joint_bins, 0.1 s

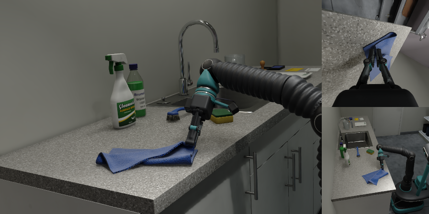R joints 14 -1 82 42 107 -19, 451 56 945, -1 67 -75, -25 72 65, 4. Torso joints 141. Camera -111 993 1282, 56 -80 -21, -83 -56 -8

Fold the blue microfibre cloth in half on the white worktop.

128 128 128 128 128 128 70 128
